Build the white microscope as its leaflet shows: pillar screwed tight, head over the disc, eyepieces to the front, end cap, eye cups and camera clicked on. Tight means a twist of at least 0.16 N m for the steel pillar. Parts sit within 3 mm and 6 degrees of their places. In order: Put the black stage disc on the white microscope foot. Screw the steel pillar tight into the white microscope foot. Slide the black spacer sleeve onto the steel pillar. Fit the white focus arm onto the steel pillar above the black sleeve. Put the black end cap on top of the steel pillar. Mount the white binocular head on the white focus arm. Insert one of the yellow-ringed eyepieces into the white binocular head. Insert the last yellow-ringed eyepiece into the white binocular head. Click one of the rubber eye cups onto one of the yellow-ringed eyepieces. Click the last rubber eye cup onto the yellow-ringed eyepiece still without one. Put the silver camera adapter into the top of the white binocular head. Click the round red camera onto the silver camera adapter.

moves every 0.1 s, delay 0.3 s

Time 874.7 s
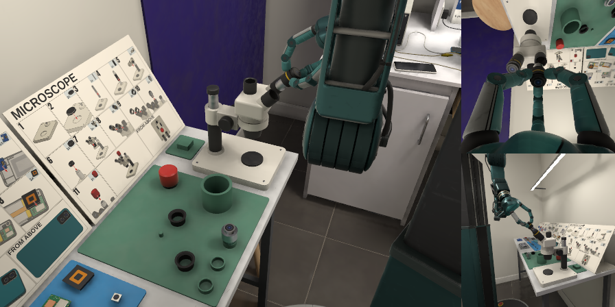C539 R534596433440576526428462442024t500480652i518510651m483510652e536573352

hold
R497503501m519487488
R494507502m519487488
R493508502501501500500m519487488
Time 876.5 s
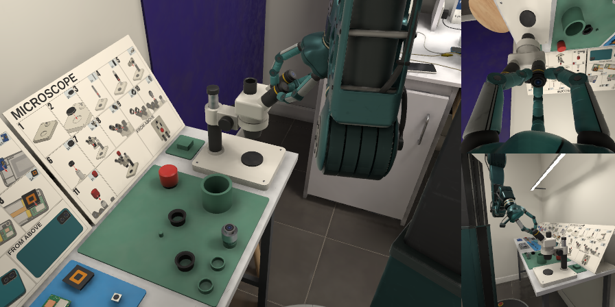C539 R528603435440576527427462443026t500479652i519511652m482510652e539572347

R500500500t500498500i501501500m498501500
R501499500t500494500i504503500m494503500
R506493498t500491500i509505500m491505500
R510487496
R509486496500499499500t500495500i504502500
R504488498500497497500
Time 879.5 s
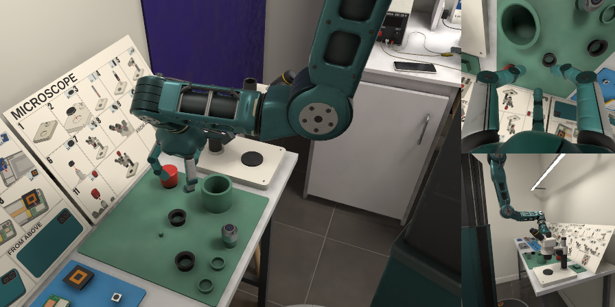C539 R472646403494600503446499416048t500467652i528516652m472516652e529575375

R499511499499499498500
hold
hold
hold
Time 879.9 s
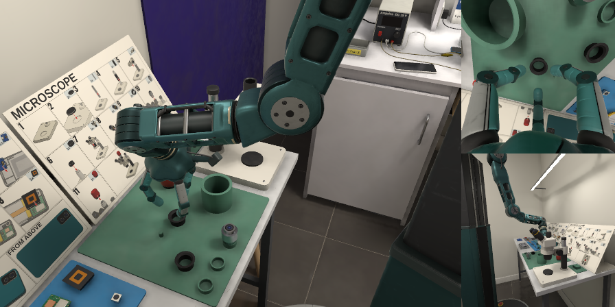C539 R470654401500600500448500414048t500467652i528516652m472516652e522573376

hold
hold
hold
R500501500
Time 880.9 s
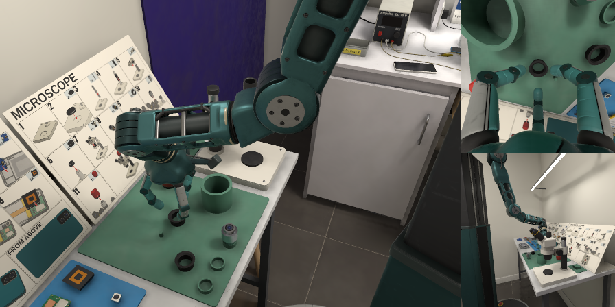C539 R470654401500600500448500415048t500467652i528516652m472516652e521573376

R499518500
R500514500
R500510500
hold
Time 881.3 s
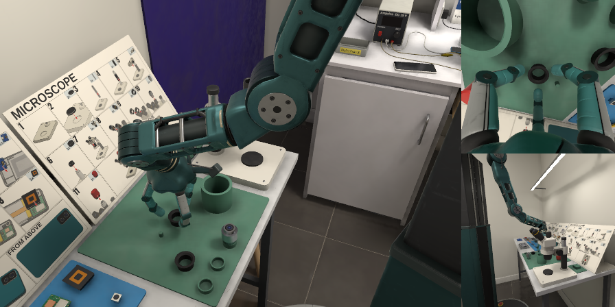C539 R470663401500600500448500415052t500466652i530517652m470517652e517572376

hold
R501500500499500500500
hold
hold
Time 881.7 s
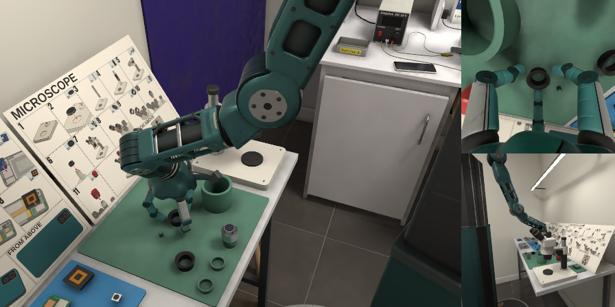C539 R470665401500600500448500415052t500466652i530517652m470517652e515571377

Rt500502500i498499500m502499500
Rt500505500i496498500m504498500
hold
Rt500505500i497498500m504498500
Rt500505500i497498500m504498500
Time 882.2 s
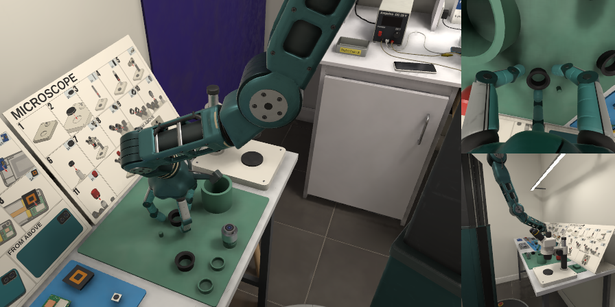C539 R470665401500600499448499415050t500467652i529517652m471517652e516571377

Rt500505500i497498500m504498500
Rt500505500i497498500m504498500
Rt500505500i497498500m504498500
Rt500505500i497498500m504498500
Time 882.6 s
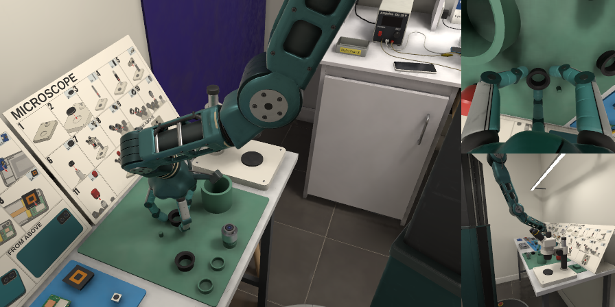C539 R470665401500600499448499415039t500474652i525514652m476514652e516571377

Rt500499500i496498500m499500500
Rt500508497i490494496m510494496
Rt500517492i480488489m521488488
Rt500524487i473484482m529483481
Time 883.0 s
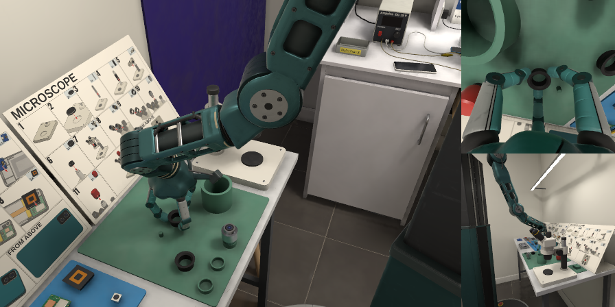C539 R470665401500600499448500415032t500478653i523513652m478512653e516571377

Rt500522488i474485483m528484482
Ri474485484m527484483
Rm526485484
Ri475486485
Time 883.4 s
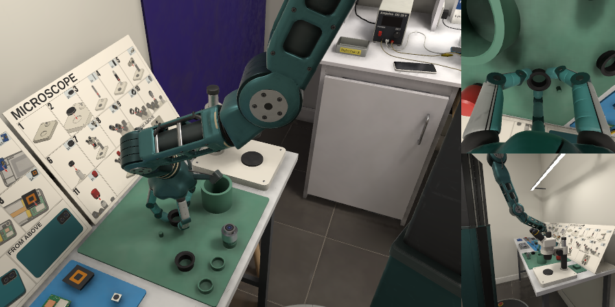C539 R470665400500600499448499415027t500480651i520511651m481511651e516571377

R500499500
R500492500501500501500
R501484501
R503474504501500503500
R505465508502499505500
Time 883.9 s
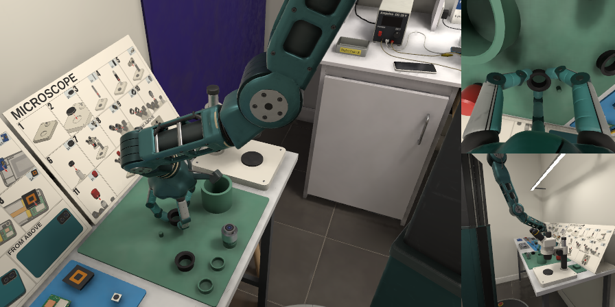C539 R470663401499600500448500415027t500480651i520511651m481511651e517572376

R510458513503499506500
R514455519503500506500
R517454523503500506500
R518456526503499506500
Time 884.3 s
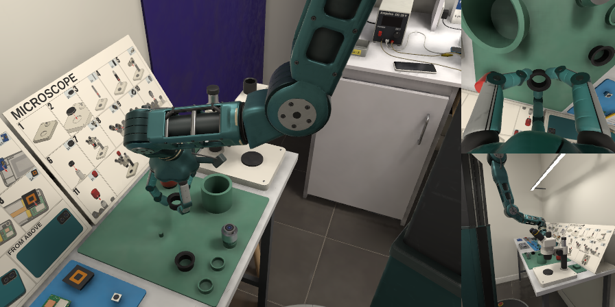C539 R473647405492600503449499414027t500480651i520511651m481511651e530575375

R520458528502499505500
R521459529502500505500
R523460529503500505500
R525462530503500505500
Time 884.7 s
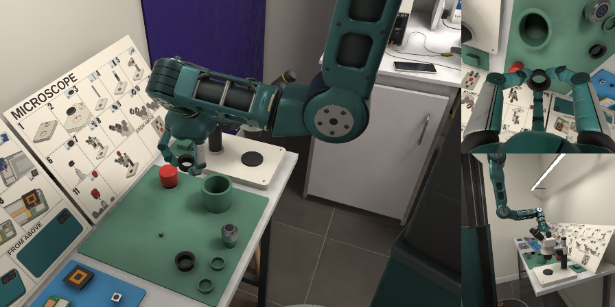C539 R479630415484599506450497414027t500480651i520511651m481511651e541576373

R527463530503500505500
R528465530503500505500
R531467530504500506500
R533469529504500506500
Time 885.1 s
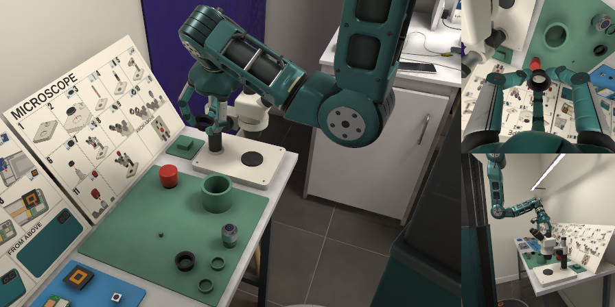C539 R491611429475596510450496413027t500480651i520511651m481511651e546576370

R536471527503500506500
R539473525503500506500
R544477522504500507500
R547481519505500508500
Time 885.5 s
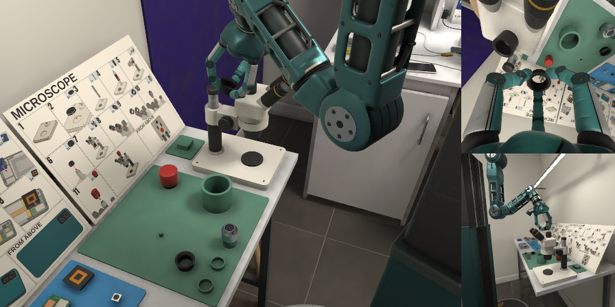C539 R504599440467593513451495413027t500480651i520511651m481511651e546576368

R549488513504501508500
R548495507504501508500
R543502501505500509500
R536508496505500509500
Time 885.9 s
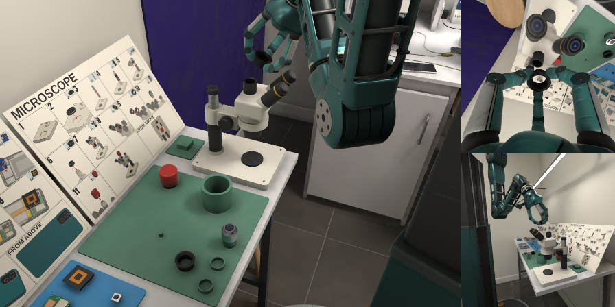C539 R523591448456588518452494413027t500480651i520511651m480511651e543576367

R525513495504501508500
R514514496503501507500
R504513499502500505500
R498511501501500503500m526484484
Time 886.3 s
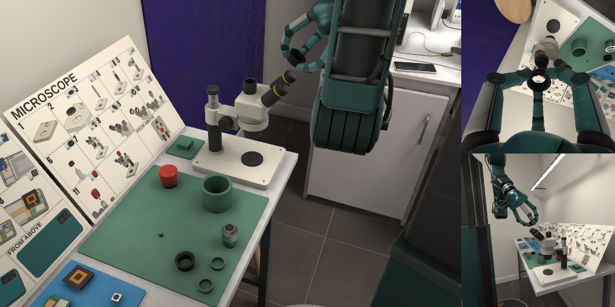C539 R538594447445580524452493412027t500480651i520511651m481511651e539575363

R497507501
Rm526484484
Rm526484484
Rm526484484
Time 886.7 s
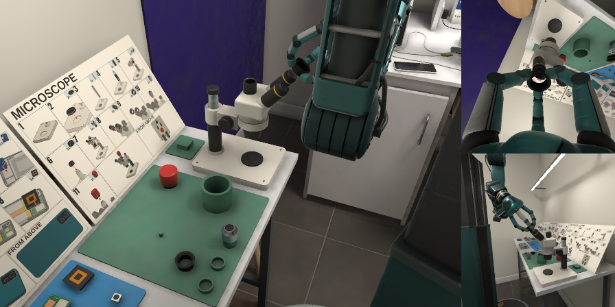C539 R539598447441576525453492412027t500480651i520511651m481511651e537575361

Rm526484484
R497502501m526483484
R495505502m526483484
R495506502m526483484
R495506502m526483484
R496506502m526483484
